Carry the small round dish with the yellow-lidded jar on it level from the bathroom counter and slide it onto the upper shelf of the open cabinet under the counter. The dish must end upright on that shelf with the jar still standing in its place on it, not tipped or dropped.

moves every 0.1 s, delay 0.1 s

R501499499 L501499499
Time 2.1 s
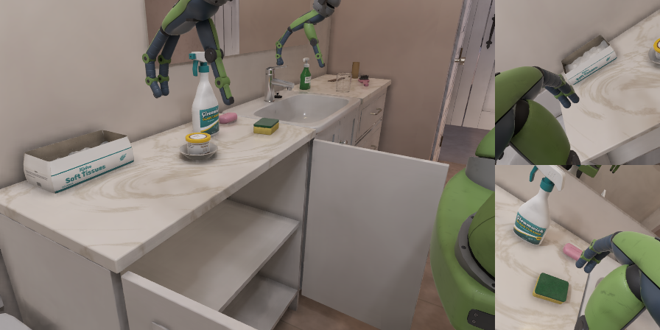C522 R543533537500600500415500553118t515472641i523610644m506610644e647447486 L480529398500600500585500447118t515527641i523390644m506390644e565443319

R500499498
R498500497
R493501495
R488503492500499501500
R482505488
R476507484501498501500
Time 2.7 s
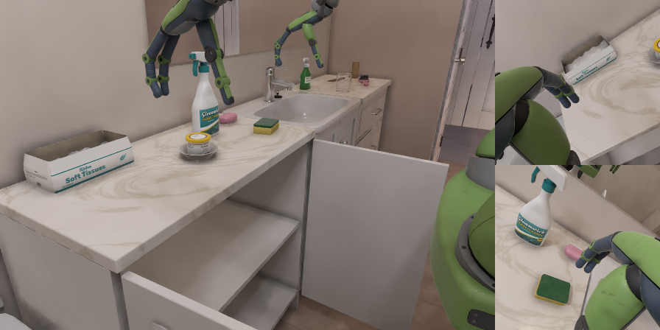C522 R540534536500600500415500552118t515472641i523610644m506610644e645447486 L480529398500600500585500447118t515527641i523390644m506390644e565443319

R469509479501498501500
R464510475501498501500
R459512472501498501500
R455514469501497501500
R450515467501497502500
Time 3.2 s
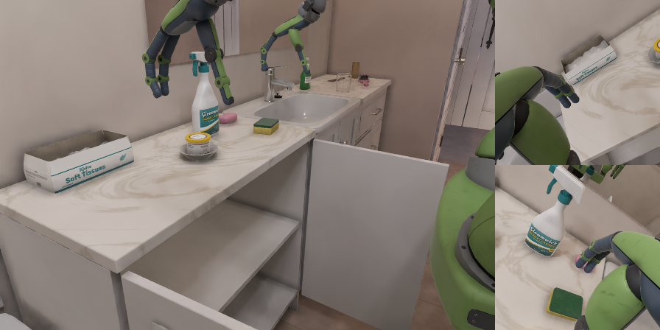C522 R529537529499600501414499551118t515472641i523610644m506610644e637449486 L480529398500600500585500447118t515527641i523390644m506390644e565443319

R447516465501496502500
R444516463501496502500
R443517461501496502500
R442517460501497502500
R442518460501497502500
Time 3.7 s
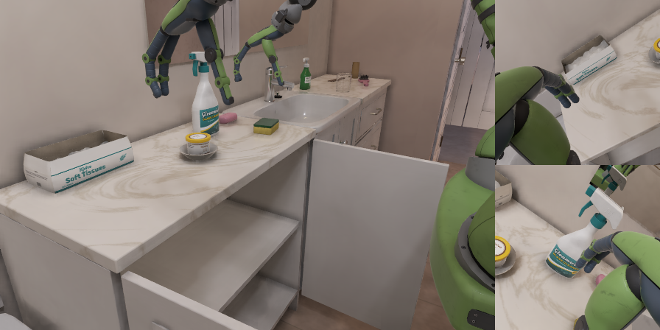C522 R506544514497600501411497546118t515472641i523610644m506610644e616454484 L480529398500600500585500447118t515527641i523390644m506390644e565443319

R442519462501497502500
R442520463501496502500
R444522464501496502500
R448523466501496502500
R454526470501497502500
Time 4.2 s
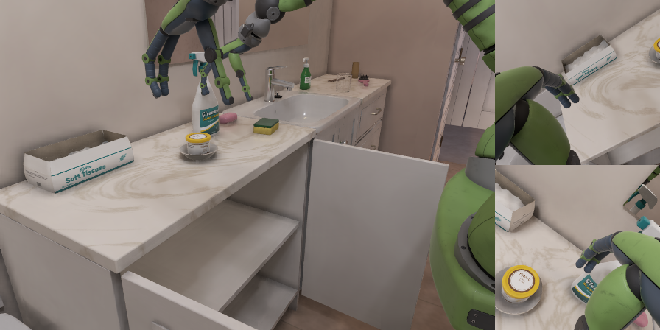C522 R483552500495600502409495542118t515472641i523610644m506610644e597463478 L480529398500600500585500447118t515527641i523390644m506390644e565443319

R460529475501497503500
R468532481
R476534487500498502500
R483532491500498502500
R488529494
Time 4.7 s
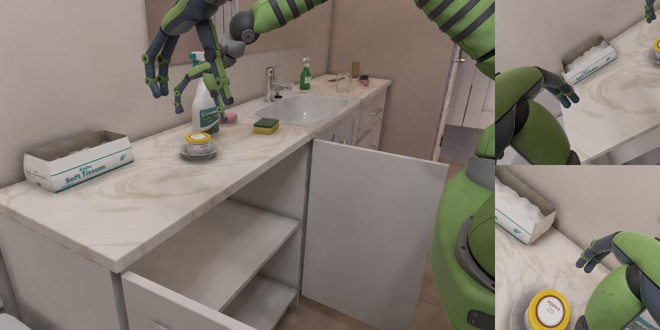C522 R469564491493600503408493539118t515472641i523610644m506610644e584472473 L480529398500600500585500447118t515527641i523390644m506390644e565443319

R492523496
R495516498500499501500
R498509499
hold
R501501500
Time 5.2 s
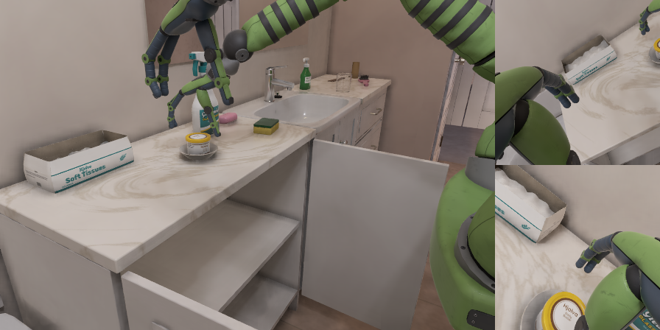C522 R466572490492600503408491537118t515472641i523610644m506610644e580475472 L480529398500600500585500447118t515527641i523390644m506390644e565443319

hold
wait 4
R502498501
hold
hold
R502499500
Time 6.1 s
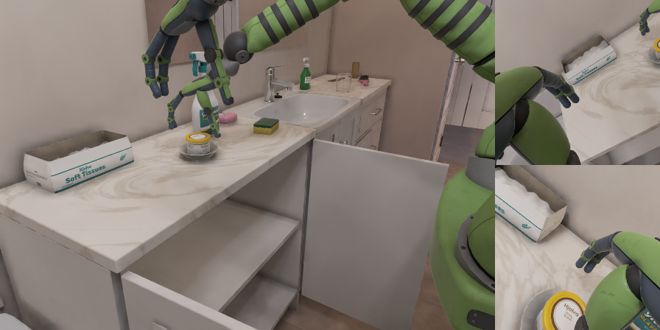C522 R466572490492600503408491537118t515472641i523610644m506610644e580475472 L480529398500600500585500447118t515527641i523390644m506390644e565443319

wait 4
R502500500
R502501500
R502503500
R502505501
R503506501
R503507501
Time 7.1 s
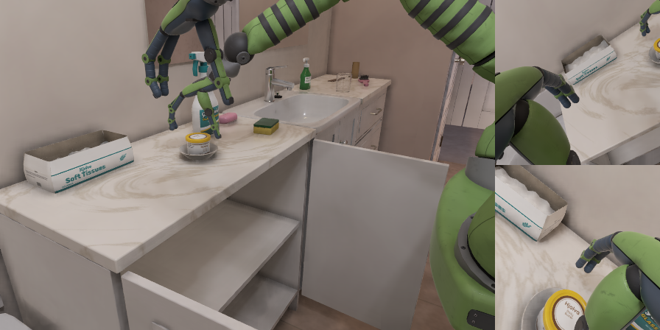C522 R466573490492600503408491537118t515472641i523610644m506610644e580475472 L480529398500600500585500447118t515527641i523390644m506390644e565443319

R503507500
R503507500
R503507500
R503507500
R502508500
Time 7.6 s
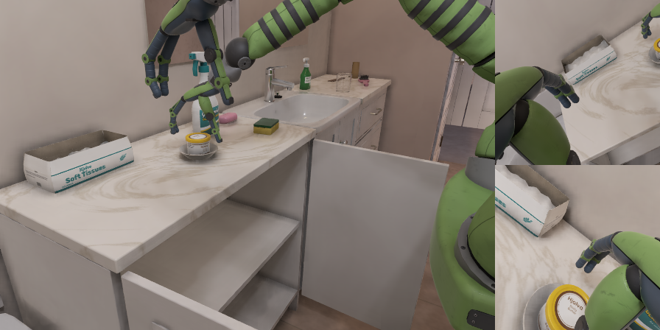C522 R467576490492600503408491537118t515472641i523610644m506610644e579476471 L480529398500600500585500447118t515527641i523390644m506390644e565443319

R502507500
R503507500
R503507500
R503507500
R503507500
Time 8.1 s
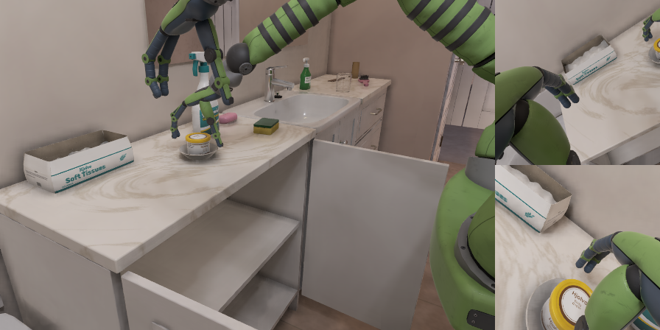C522 R468579490492600503408491537118t515472641i523610644m506610644e578477470 L480529398500600500585500447118t515527641i523390644m506390644e565443319

R502507500
R502507500
R502507500
R503507500
R503507500
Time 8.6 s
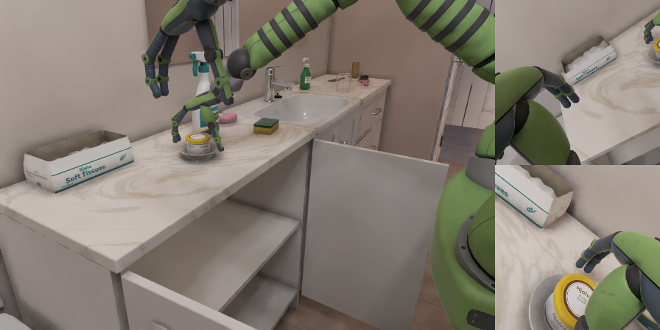C522 R468582490492600503408491537118t515472641i523610644m506610644e577478469 L480529398500600500585500447118t515527641i523390644m506390644e565443319

R502507500
R502507500e496505500
R502507499e496505500
R502507500e497504499
R502506500e497503498
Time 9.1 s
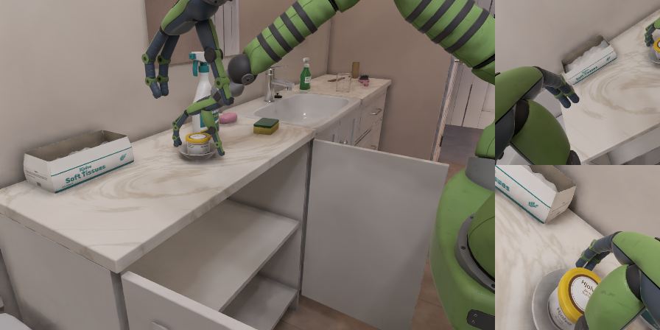C522 R469585490492600503408491537118t515472641i523610644m506610644e576479468 L480529398500600500585500447118t515527641i523390644m506390644e565443319

R502504500e497503498
Re498502499
hold
hold
R501500500
R500501500
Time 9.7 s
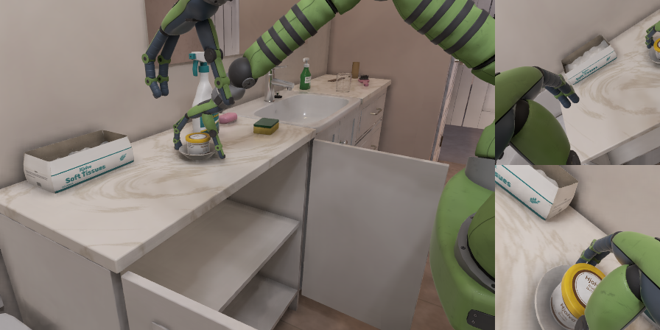C522 R469587490492600503408491537118t515472641i523610644m506610644e575479467 L480529398500600500585500447118t515527641i523390644m506390644e565443319

R500502500
hold
hold
hold
Rt500502501i500498500m500498500
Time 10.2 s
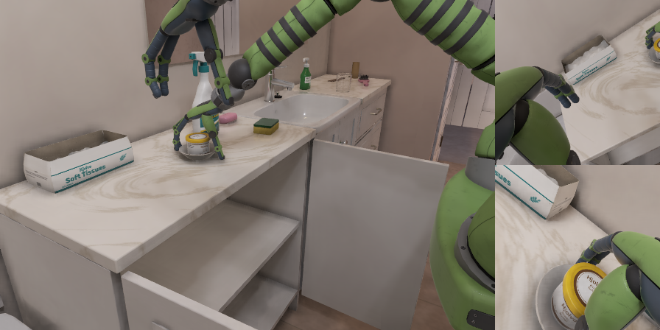C522 R469588490492600503408491537118t515473641i523610644m506610644e575480467 L480529398500600500585500447118t515527641i523390644m506390644e565443319

Rt500504502i500495500m500495500
Ri500495500m500495500
R501499500t500505501i500495500m500495500
Rt500505501i500495500m500495500
Rt500505501i500495500m500495500
Rt500506501i500495500m500501500
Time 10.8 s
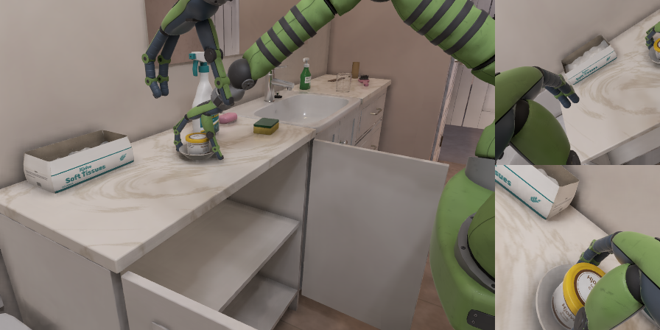C522 R469588490492600503408491537112t515476641i523602644m506604644e575480467 L480529398500600500585500447118t515527641i523390644m506390644e565443319

Rt500515505i500497500m500498500
Rt500522507i500493501m500496500
Rt500526507i499488501m500492500
Rt500520504i499486501m500491500
Rt501518504
Rm500491500
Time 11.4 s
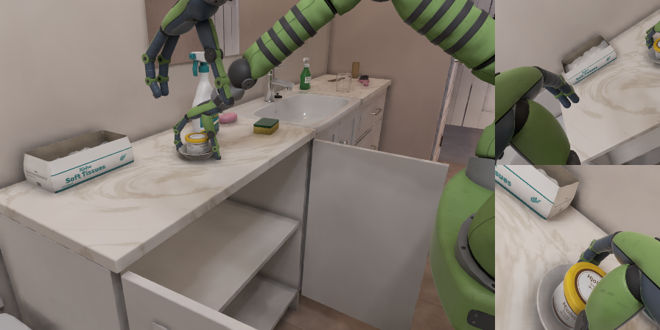C522 R469588490492600503408491537104t514484645i523602644m506604644e575480467 L480529398500600500585500447118t515527641i523390644m506390644e565443319

Ri499486501
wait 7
Rt502517504
hold
hold
hold
hold
R501500500
R501499500
R501497500
R501495500
R501492500t501516504i499486501
R501489500
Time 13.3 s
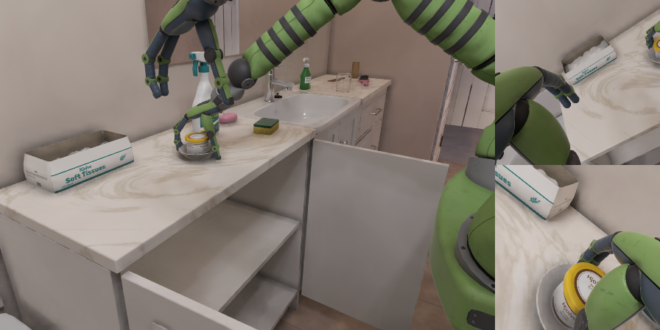C522 R468587490492600503407492537104t515484645i523602644m506603644e575479468 L480529398500600500585500447118t515527641i523390644m506390644e565443319

R501486500
R502485500
R503484499
R504485498
R504486498
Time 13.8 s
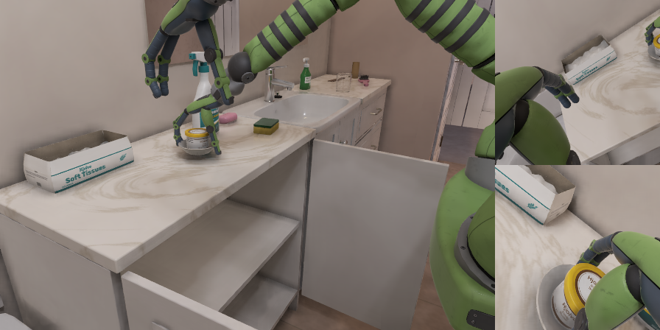C522 R469583490492600503408491537105t515482644i523602644m506603644e577477469 L480529398500600500585500447118t515527641i523390644m506390644e565443319

R504487498
R504488499
R504490499
R503492499
R502494499
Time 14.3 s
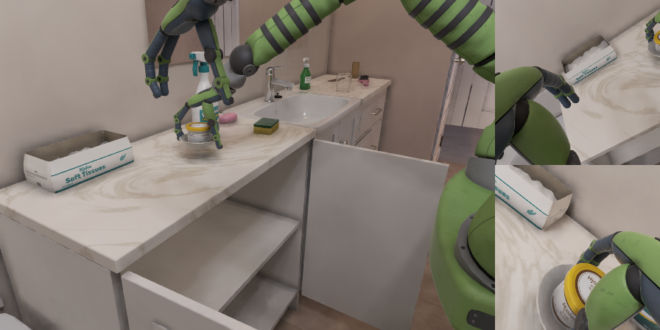C522 R470579489492600503408491537105t515483645i523602644m506603644e580475469 L480529398500600500585500447118t515527641i523390644m506390644e565443319

R502495499
hold
hold
hold
hold
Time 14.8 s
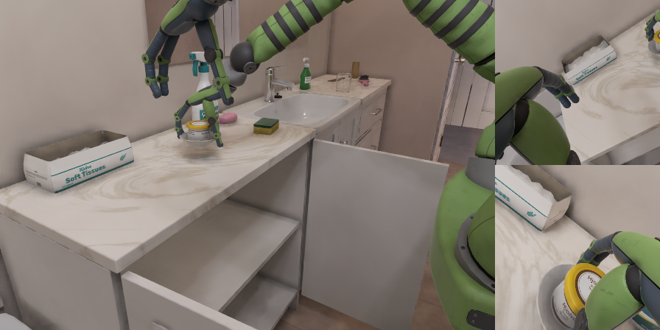C522 R470578489492600503408491537105t515483645i523602644m506603644e580474469 L480529398500600500585500447118t515527641i523390644m506390644e565443319

hold
R502498499
R503498498
R503498497t500517504m500492501
R504498496
R505498496
R507498494501500500500
R508498493
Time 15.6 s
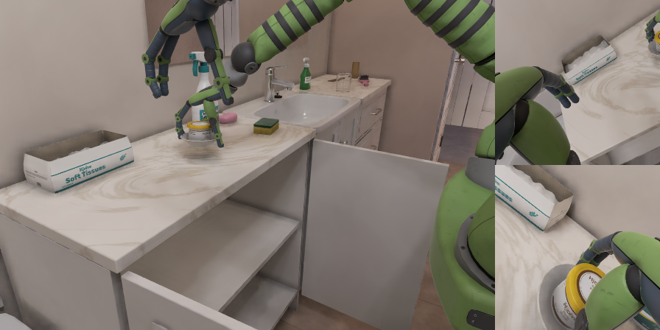C522 R471578488492600503408491537104t515484645i523602644m506603644e580473467 L480529398500600500585500447118t515527641i523390644m506390644e565443319

R508498491
R509498491
R509498489
R511498488
R511497487
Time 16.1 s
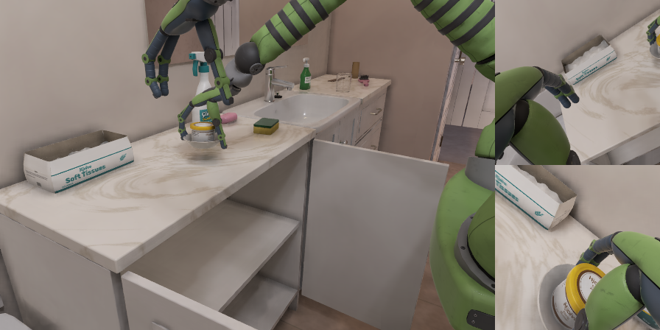C522 R474578485492600504407491537104t515484645i523602644m506603644e581470462 L480529398500600500585500447118t515527641i523390644m506390644e565443319

R512497485
R513497485
R514498484
R515497483
R516498482
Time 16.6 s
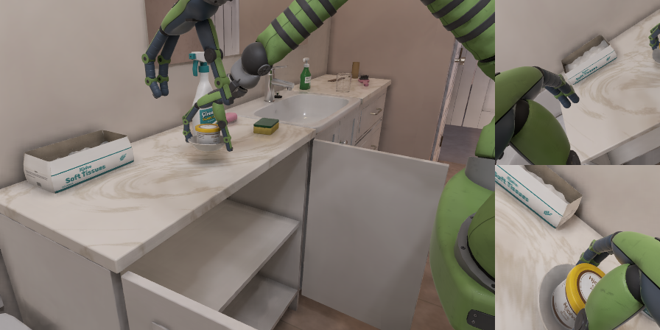C522 R478578479492600503407491537104t515484645i523602644m506603644e583467454 L480529398500600500585500447118t515527641i523390644m506390644e565443319

R516497482
R517498481
R517498480
R518498479501500500500
R518498478
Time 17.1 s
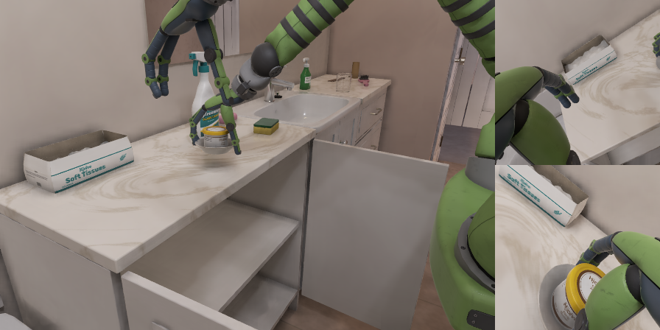C522 R483577472492600503407491537104t515484645i523602644m506603644e585464446 L480529398500600500585500447118t515527641i523390644m506390644e565443319

R519497478
R519497477
R520497478
R520498477
R520498477
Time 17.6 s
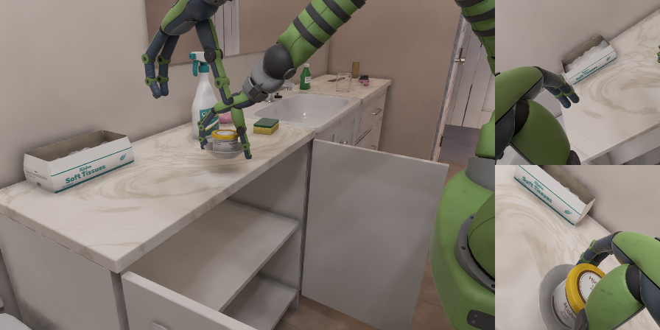C522 R491577463492600504408491537104t515484645i523602644m506603644e589461431 L480529397500600500585500447118t515527641i523390644m506390644e565443319

R520497475
R520497474
R521497475501500499500
R521497475
R521497475
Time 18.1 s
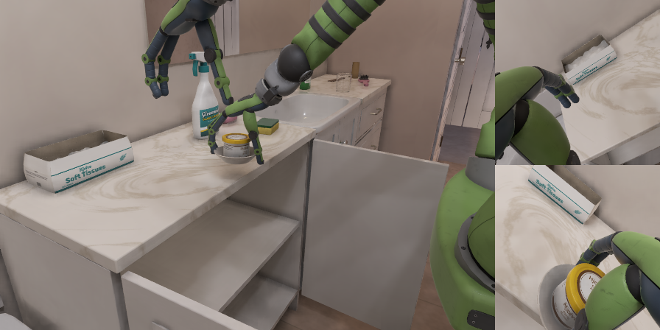C522 R498577453492600505407491537104t515484645i523602644m506603644e595459419 L480529397500600500585500447118t515527641i523390644m506390644e565443319

R522497475
R521497475
R521497475
R521497475
R521497475
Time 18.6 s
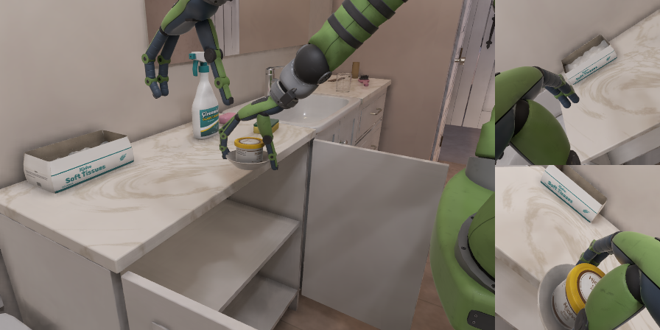C522 R506576444492600505407491537104t515484645i523602644m506603644e601458409 L480529397500600500585500447118t515527641i523390644m506390644e565443319

R521498476501500500500
R520498476
R520500477
R519502477
R519506479
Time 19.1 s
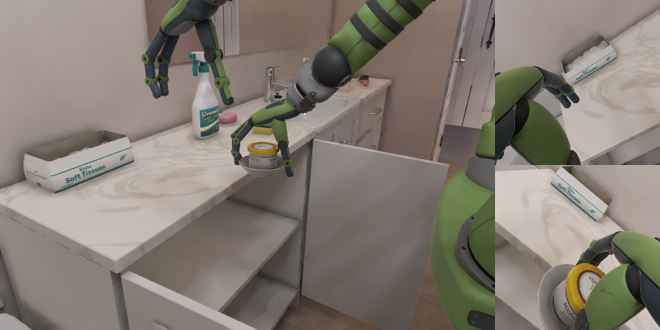C522 R513576434492600506407491537104t515484645i523602644m506603644e609458400 L480529397500600500585500447118t515527641i523390644m506390644e565443319

R517509480
R515513484e507515470
R512516487e503519469
R509519490e499521470
R507521494e495522475
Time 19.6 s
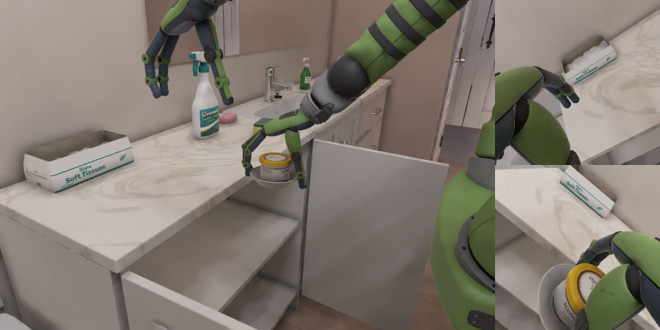C522 R519581427492600506407491537104t515484645i523602644m506603644e611463389 L480529397500600500585500447118t515527641i523390644m506390644e565443319

R504521496e493522478
R503520498e492522481
R502519499e492521483
R502518500e492520484
R501517501e492519486
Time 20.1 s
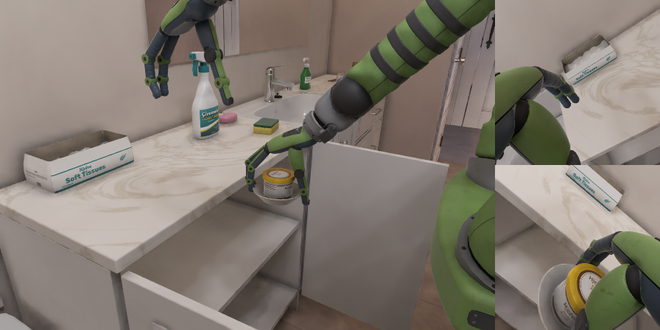C522 R520588426492600506407491537104t515484645i523602644m506603644e609470382 L480529397500600500585500447118t515527641i523390644m506390644e565443319

R501516501e492518487
R501515501e493517489
R502513500501500501500e494515491
R502512500e495514491
R502510500e496512492
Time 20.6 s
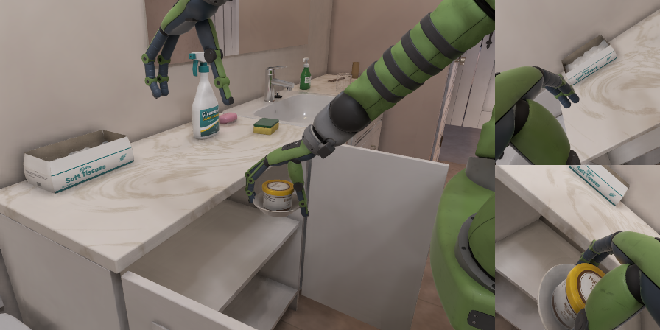C522 R520596426492600506407490537104t515484645i523602644m506603644e606478376 L480529397500600500585500447118t515527641i523390644m506390644e565443319

R501509500500500500500e496511493
R501507500e496511495
R501505500e497508496
R501504501e498506497
R501503500e498504498
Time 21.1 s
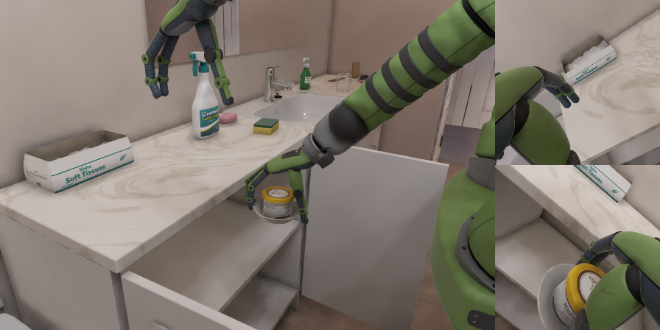C522 R520599426492599507407490537104t515484645i523602644m506603644e605482374 L480529397500600500585500447118t515527641i523390644m506390644e565443319

Re499503499
R501500500
hold
hold
hold
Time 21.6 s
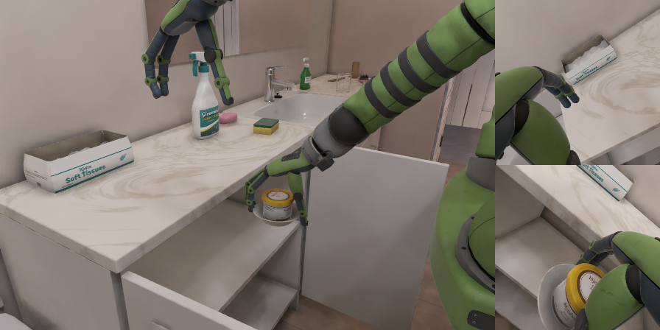C522 R520601426492599506407490537104t515484645i523602644m506603644e604483374 L480529397500600500585500447118t515527641i523390644m506390644e565443319

hold
R501500500
R501502500e500503501 Le501504499
R501505500e500506501
R501507501e501507502 Le503509498
R502509501e501509501 Le503511498
R502510500e501511501 Le503512498
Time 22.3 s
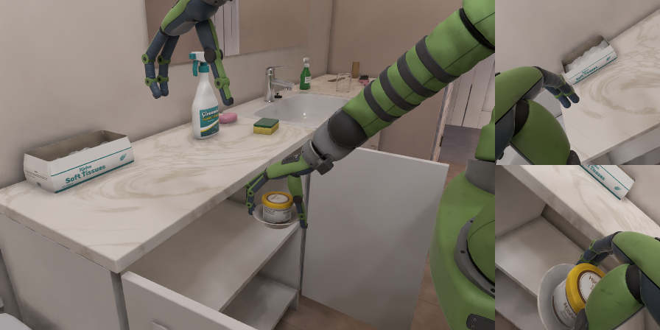C522 R520603426492599507407490537104t515484645i523602644m506603644e604485374 L480529397500600500585500447118t515527641i523390644m506390644e566446318

R501513500e501513500 L502498501e503514498
R501514500e501515501 Le504516498
R501516500e500517501 Le504518498
R501518500e501519501 L501498500e504520498
R501520500e501521500 Le504521498
